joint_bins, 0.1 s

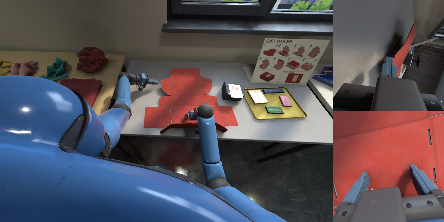R joints -31 13 102 -2 -93 4, 516 39 779, 34 17 -93, 44 -90 0, 93. L joints 36 37 47 66 -82 -9, 669 390 801, 61 -68 -41, 19 -38 91, 0. Torso joints 565. Base. Camera 91 29 1477, 48 23 -85, 43 -90 0

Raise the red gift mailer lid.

128 128 128 128 128 128 254 128 128 128 128 128 128 1 128 128 128 128
